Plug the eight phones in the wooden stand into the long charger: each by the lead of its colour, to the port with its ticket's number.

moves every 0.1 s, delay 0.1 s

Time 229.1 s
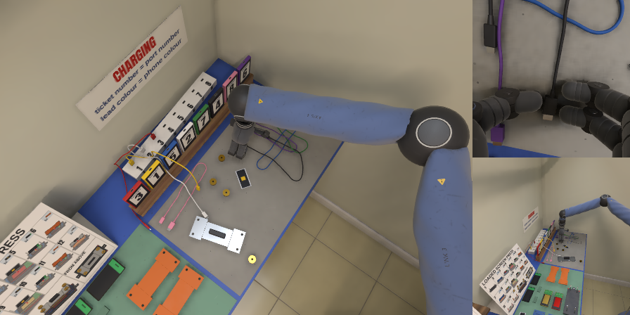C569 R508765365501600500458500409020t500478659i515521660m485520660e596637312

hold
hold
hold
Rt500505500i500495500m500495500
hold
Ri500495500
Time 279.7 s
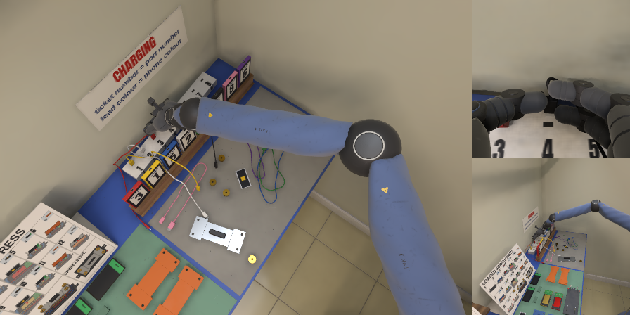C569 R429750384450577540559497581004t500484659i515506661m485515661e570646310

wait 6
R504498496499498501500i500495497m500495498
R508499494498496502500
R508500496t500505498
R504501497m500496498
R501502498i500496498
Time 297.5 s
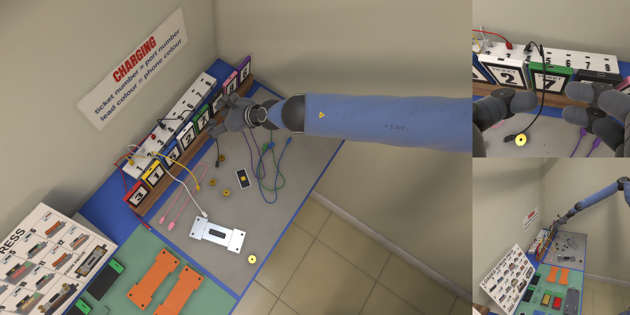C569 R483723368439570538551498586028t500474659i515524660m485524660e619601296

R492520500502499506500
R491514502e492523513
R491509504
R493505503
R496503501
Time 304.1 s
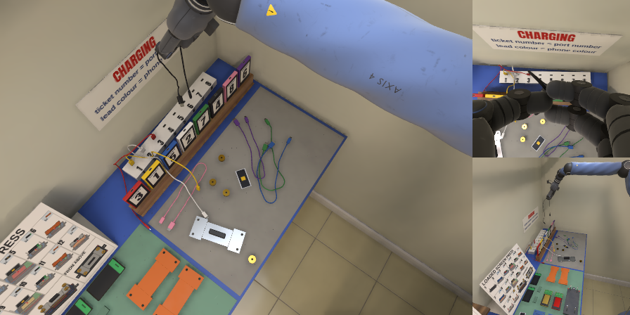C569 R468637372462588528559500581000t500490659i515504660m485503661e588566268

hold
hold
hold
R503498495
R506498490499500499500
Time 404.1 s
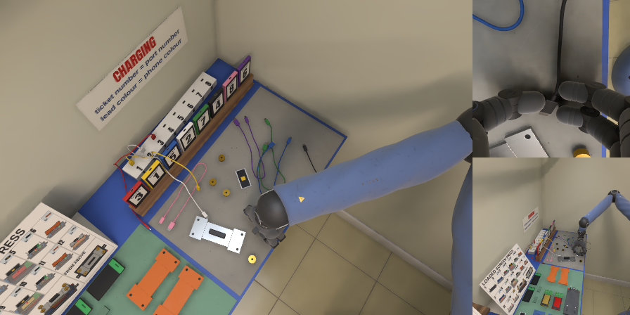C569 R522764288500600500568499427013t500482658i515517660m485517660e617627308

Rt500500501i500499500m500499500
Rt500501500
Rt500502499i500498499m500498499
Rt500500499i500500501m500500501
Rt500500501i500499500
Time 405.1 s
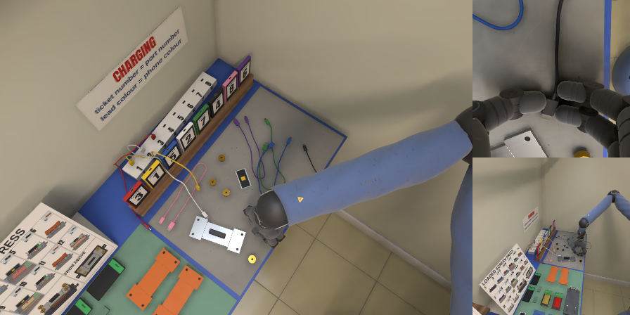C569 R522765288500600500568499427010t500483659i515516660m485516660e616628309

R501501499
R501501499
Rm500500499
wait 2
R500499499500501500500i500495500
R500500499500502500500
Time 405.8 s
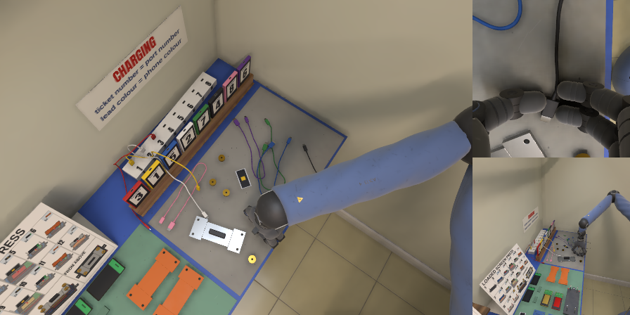C569 R522766288500600500568500427010t500483659i515516660m485516660e616628309

Ri500495500
Ri500495500
Ri500495500
Ri500495500
Ri500494500
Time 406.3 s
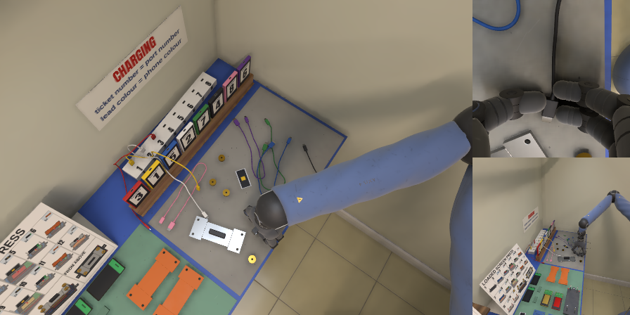C569 R522766288500600500567499426008t500483659i515510661m485516660e616628309

hold
Ri500494499
Rt500502499i500498499
Rt500504498i500497498m500498499
R501500500t500506497i500496497m500497499
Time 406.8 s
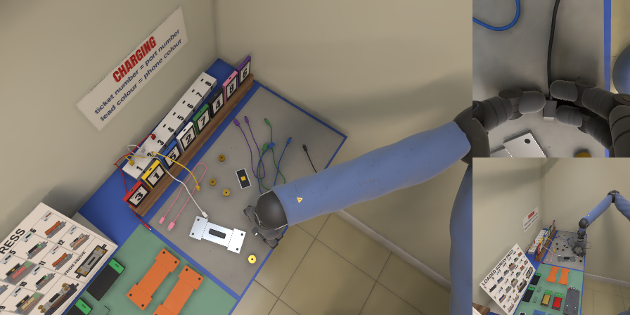C569 R522766288501600500567499426008t500482659i515508661m485516660e615628309

R501497500
R501494499
R501491499
R501488499
R500485499
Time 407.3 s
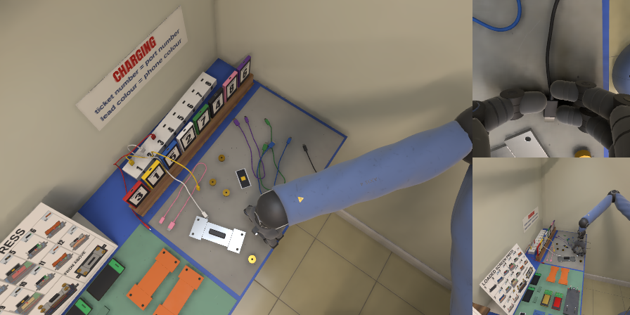C569 R522763288500600500567499426006t500483658i515508661m485516660e617627308

R500483499
R500481499
R500481499
R501488500
hold
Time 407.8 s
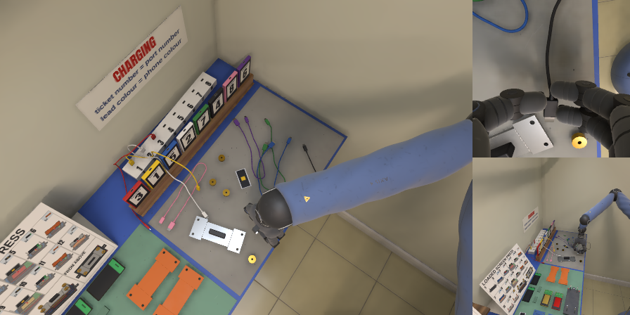C569 R522755288500600500567500426006t500483658i515508661m485516660e619624307

hold
hold
R502494500501498501500t500505498i500495497m500496498
R503487501502495502500
R505478504503491502500e514491495
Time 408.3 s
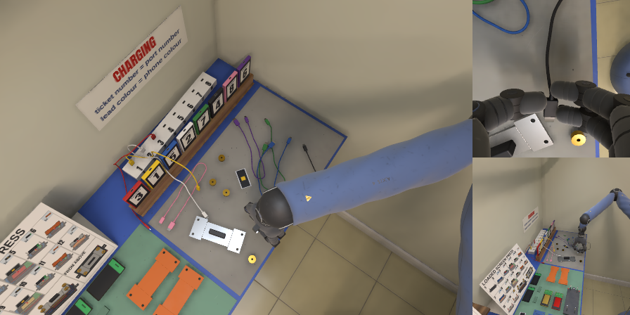C569 R523753289500600501568501427006t500484658i515508661m485516660e621622306

R507470507504487503500e520487492
R509462510506483503500e526481488
R511455512507480503500e530477484
R512451514507480503500e533476481
R513449517506481502500e534477480
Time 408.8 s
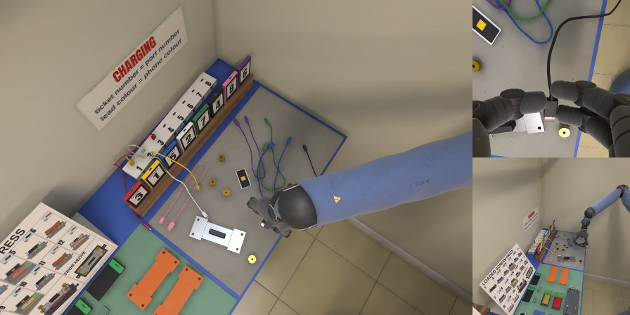C569 R527735294493599509586511451006t500484658i515508661m485516660e636611298

R514449521505483501500
R515448523503485500500
R517447524501487500500
R518446525500489500500
R518446525500489500500
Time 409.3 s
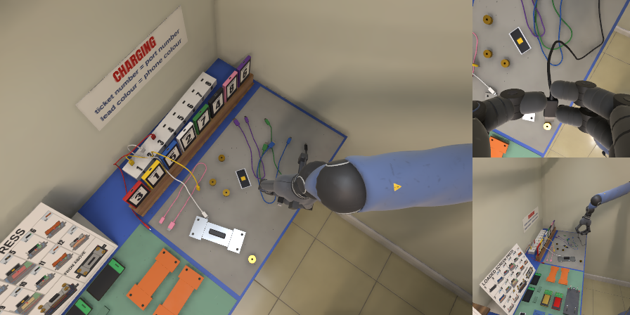C569 R535707306488598513596515478006t500484658i515508661m485516660e654598285

R518446526500489499500
R518447527501489500500
R517449527502488501500
R517451528504487501500e511486483
R516453529505486502500e512497491
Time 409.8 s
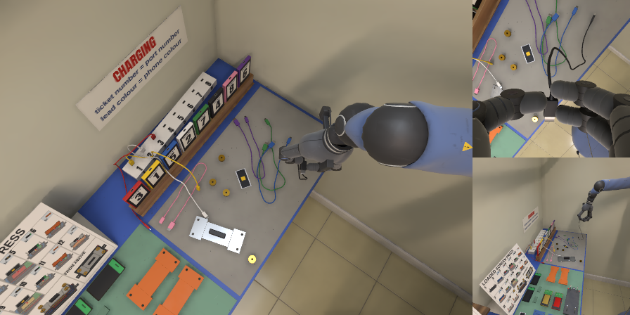C569 R545679321484598511599516500006t500484658i515508661m485516660e663588272

R516456530507485503500e515510499
R516457532508485503500e515517504
R515458531509485503500e512517506
R512459529509485503500e508513505
R507460524508485502500e500504503
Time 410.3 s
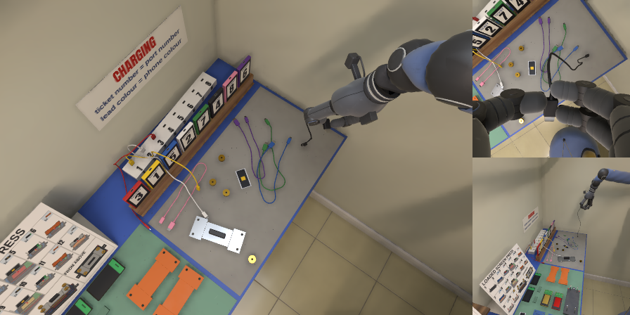C569 R553655338474595518593520530006t500484658i515508661m485516660e671594271

R501462519508486500500e492496502
R492467512507487498500e484488501
R485472506505488498500
R479479502504489497500
R474484500503489496500e470476497
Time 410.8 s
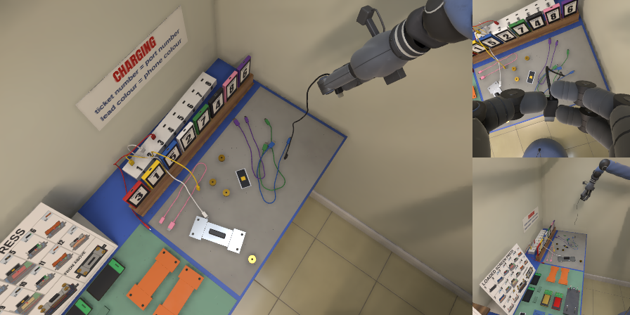C569 R551638347470593521583514554006t500484658i515508661m485516660e664587270

R470490497503490496500e466475497
R467494495502490496500e465481501
R466497494502491496500
R466498495501491496500
R466499494501490496500
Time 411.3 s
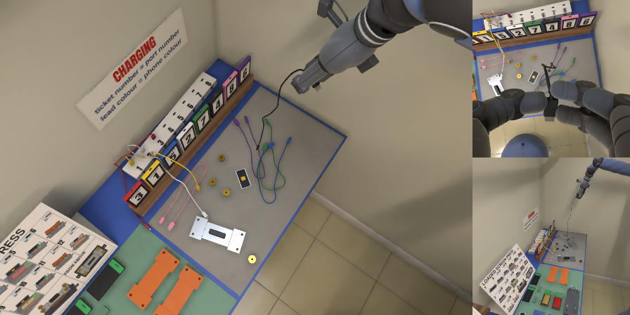C569 R534635345474595519572505569006t500484658i515508661m485516660e646575269

R467499495501490496500
R472499495501492497500e467488499
R478498495501493498500e472485493
R486498495500495499500e480490495
R491497497500497500500
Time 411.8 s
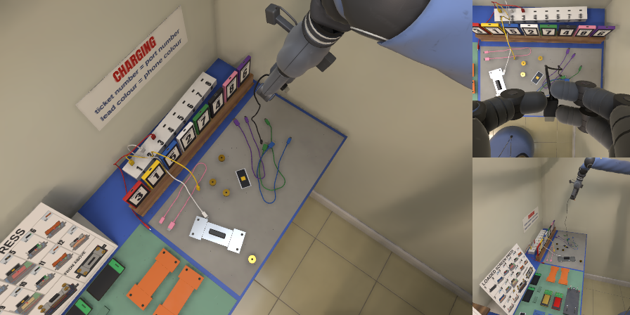C569 R519635344478596517561500580006t500484658i515508661m485516660e630567266

hold
hold
hold
R501498498
hold
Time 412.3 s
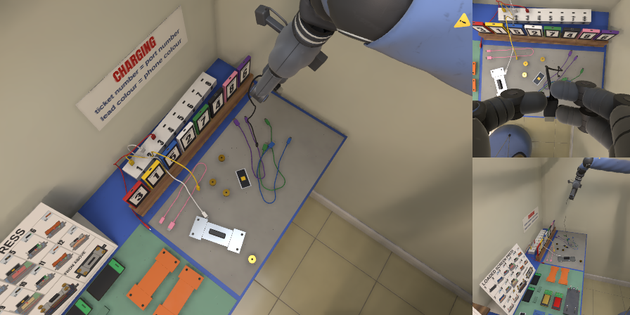C569 R517635343478596516559500581006t500484658i515508661m485516660e629567267

hold
hold
R501499499
hold
hold
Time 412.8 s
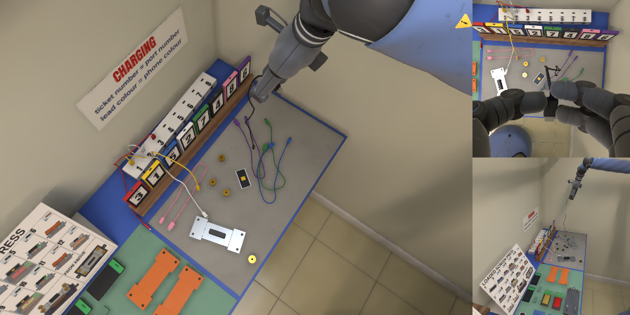C569 R517635343478596516559500581006t500484658i515508661m485516660e629567267

hold
hold
hold
hold
hold
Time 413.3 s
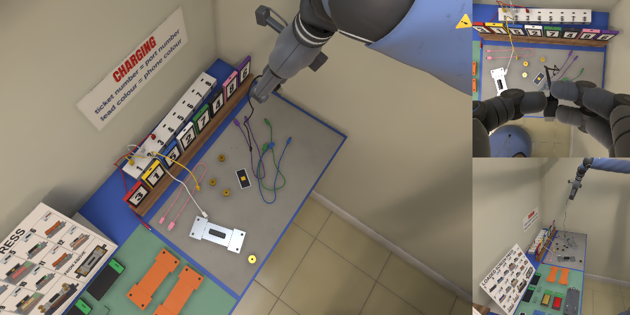C569 R517635343478596516559500581006t500484658i515508661m485516660e629567267

hold
hold
R500500498
R498501498
R496503497
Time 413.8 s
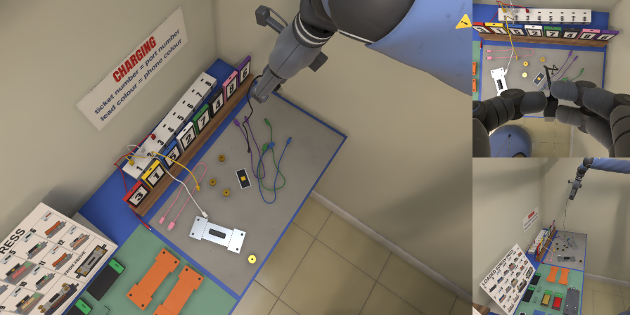C569 R517635343478596516559500581006t500484658i515508661m485516660e629568267

R494506496
R492508495
R491509495
R491512496
R492515497
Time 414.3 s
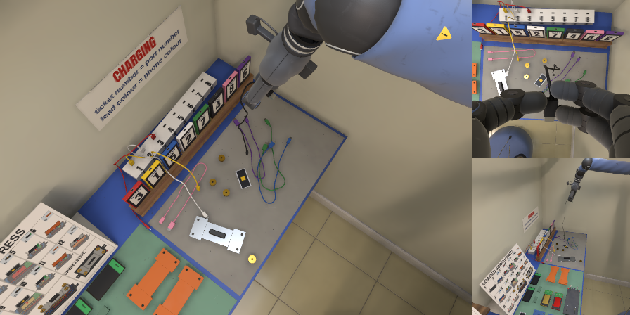C569 R513640342478596516559500581006t500484658i515508661m485516660e627569270

R492518499501500501500
R492519501
R490520504501500501500
R487521506501500502500
R481521510502500502500
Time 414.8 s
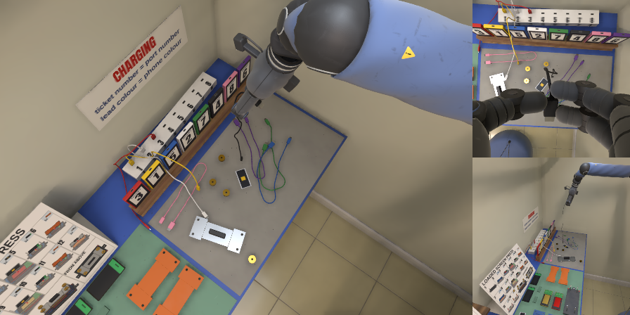C569 R507651343477596517559500581006t500484658i515508661m485516660e626575276

R476522513502500503500
R470523515502500503500
R467524516503500504500
R465527515503500504500
R464529514503500505500e475528524
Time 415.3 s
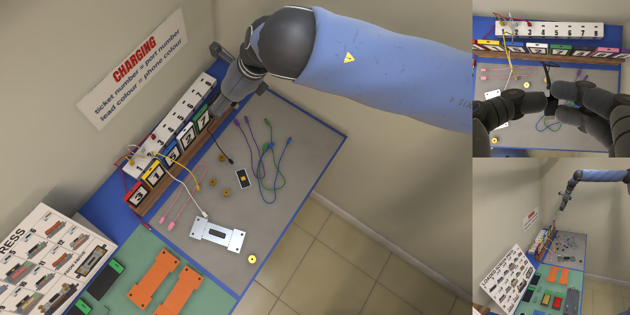C569 R492664352472594520559500581005t500484658i515508661m485516660e615584285

R461532513504500505500e474530524
R460533513505500505500e473530522
R459532513505500506500
R461531513504500506500
R466528512504500506500
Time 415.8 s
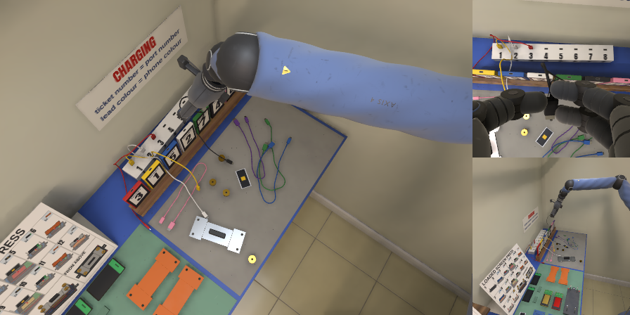C569 R470682360465590525559500581005t500484658i515508661m485516660e600597295

R472523510504500505500
R480515507503500504500
R487508504502500503500
R494502500
R499499499
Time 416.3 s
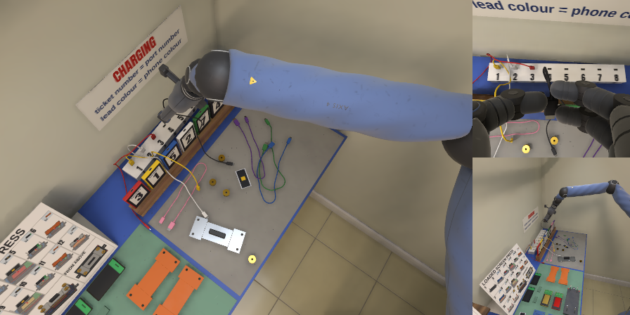C569 R457693364460587529559500581005t500484658i515508661m485516660e594604298

hold
hold
R497501501501500501500
R492505504502501501500
R484512508504501500500
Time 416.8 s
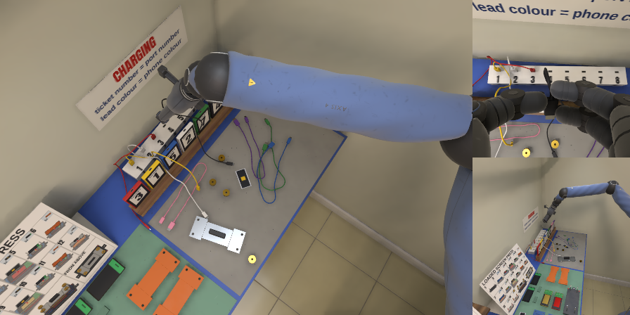C569 R456693365459586530559500581005t500484658i515508661m485516660e593605299

R479518511504501500500
R478525512504502501500
R480529513504502501500e475529510
R481533513504501502500e475532511
R481535514503501502500e476532509
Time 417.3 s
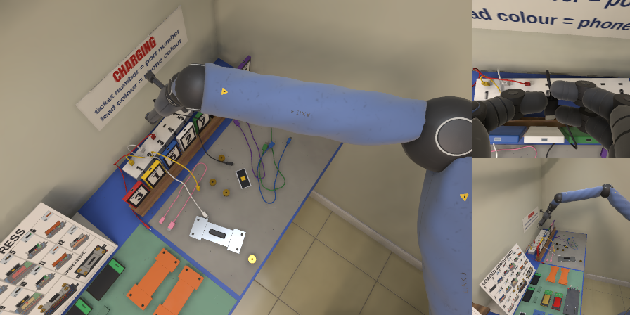C569 R444706372460584536561495579005t500484658i515508661m485516660e580615302

R482536513503501502500e475533508
R483535512504501502500e477534508
R486536511504500502500
R489534510503500503500
R491533509503500504500
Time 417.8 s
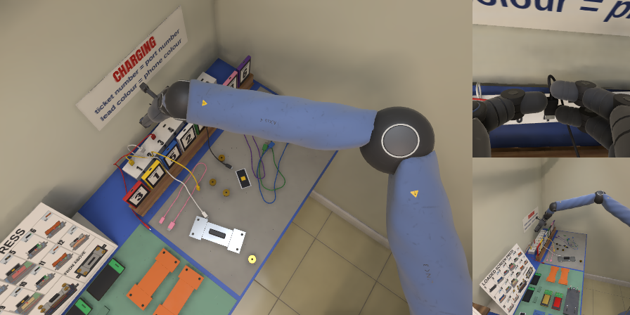C569 R435727379459581541562492578005t500484658i515508661m485516660e570629305

R493533507503500504500
R495530505
R496527504502500503500
R497523503502499503500
R498520502e497529505
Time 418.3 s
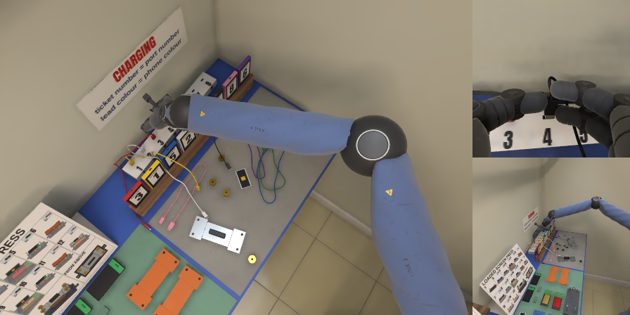C569 R431744383455578544563493577005t500484658i515508661m485516660e567641308

R499514501501500502500
R500509501
R500501500501500501500
hold
hold
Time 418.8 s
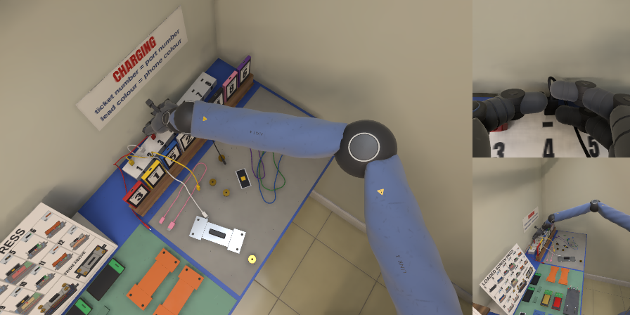C569 R429750384454576545563493577005t500484658i515508661m485516660e567646309

hold
hold
hold
hold
hold
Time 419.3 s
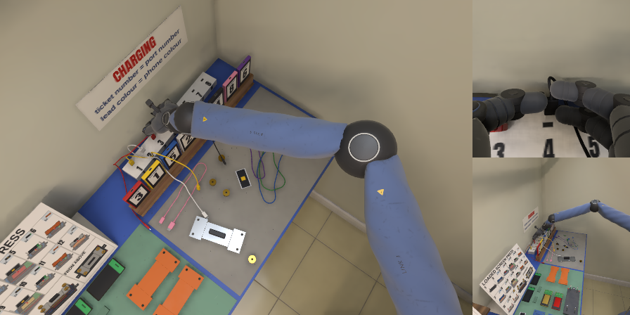C569 R429750384454576545563493577005t500484658i515508661m485516660e567646309

R503498497
R505499495501500500500
R505499495502499499500
R504499495
hold
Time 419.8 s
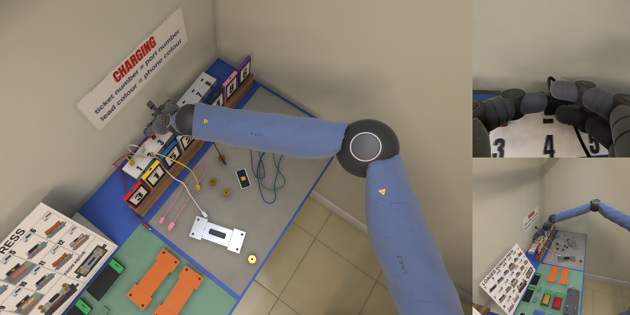C569 R430751383454576546562491578005t500484658i515508661m485516660e567644309

hold
hold
hold
hold
R503497498
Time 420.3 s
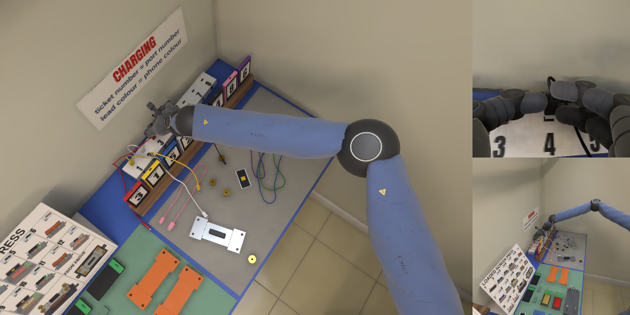C569 R431751383454576546562491578005t500484658i515508661m485516660e567644309

hold
hold
hold
R501498498
hold
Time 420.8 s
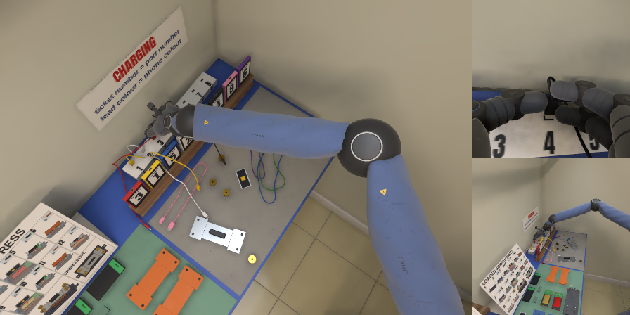C569 R431751383454576546562491578005t500484658i515508661m485516660e568644309

R501499498
R501501498
R502502498
R503502498
R503501498
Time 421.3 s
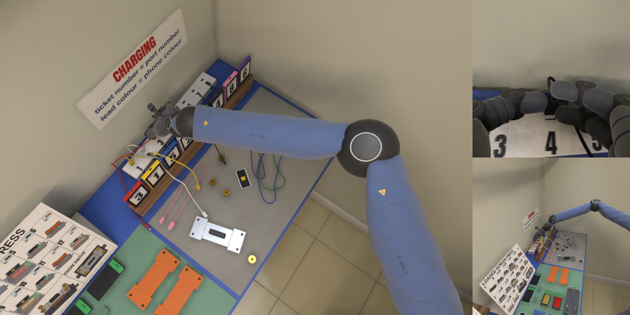C569 R431752382454576545562491578005t500484658i515508661m485516660e568644309

R503501498500500500500
R504500497498498501500
R505500497497496502500
R506499497496494502500
R506498497495493501500
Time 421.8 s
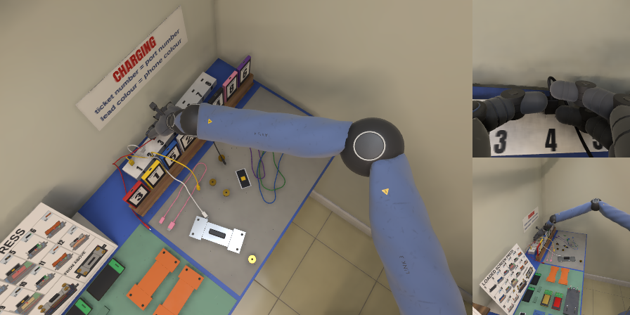C569 R432752382450577540559496581005t500484658i515508660m485516660e570642309

R505498497495493502500
R505498498495493502500
R505498498494494502500
R505498498494495502500
R503498498496497502500
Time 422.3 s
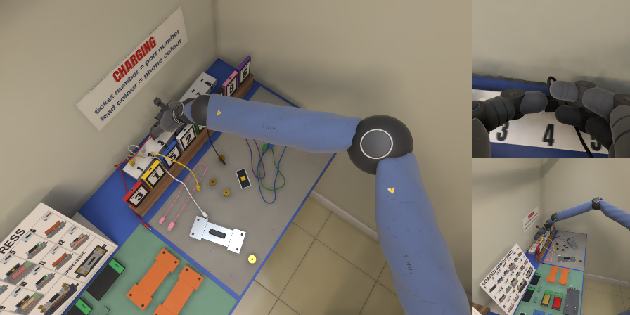C569 R433751381444579526550506587005t500484658i515508660m485516660e573641309

hold
hold
hold
R502497499
R502495499
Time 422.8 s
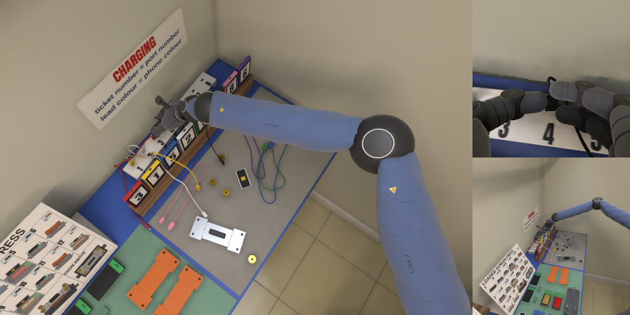C569 R433751381443579525549508587005t500484659i515507660m485516660e573641309

R501495499502504498500t500504498i500496499m500497499
R500495499504509497500t500503499i500497499
R499497499505511497500t500503498
R499498499505511498500t500504498i500497499m500497499
R501499499
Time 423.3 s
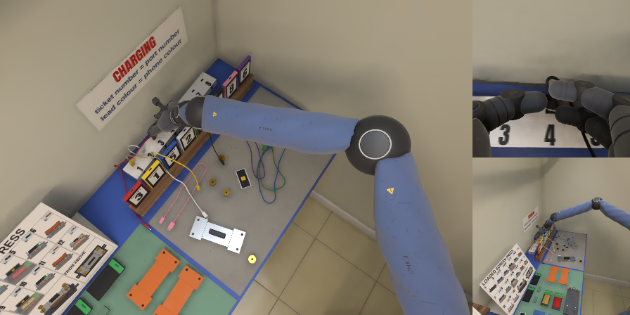C569 R433750382451579537561501579005t500484659i515506660m485515660e570641309

R502499499501502499500
Rt500505497i500496498m500496498
Rm500496499
hold
hold
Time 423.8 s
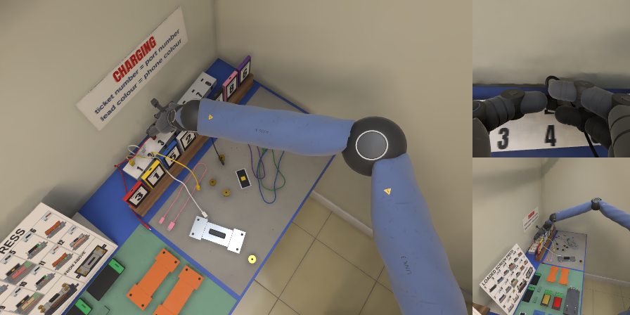C569 R433751382452579538562500578004t500484659i515506660m485515660e569642309

R501497499498497502500
R501496499495493504500
R503496500493491505500
R503496499493490505500
R503497499494490506500
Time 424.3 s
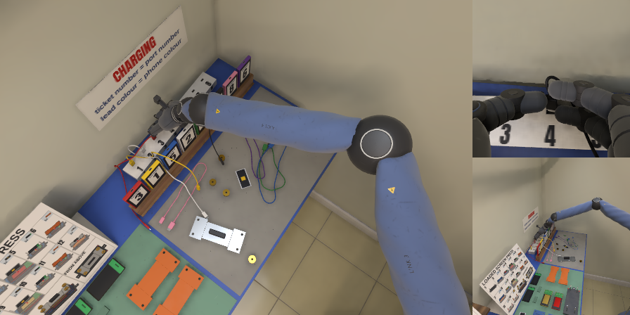C569 R433750382444579525553510584004t500484659i515506660m485515660e573641309

R502498500494491506500
hold
hold
hold
hold
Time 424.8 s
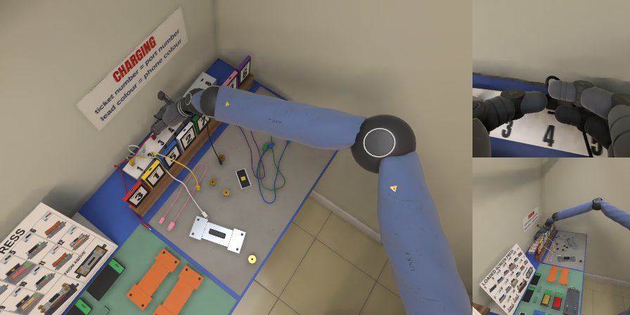C569 R433750382438577517545517588004t500484659i515506660m485515660e575643310

R502497499
hold
R502498498
R502499498
R502500498
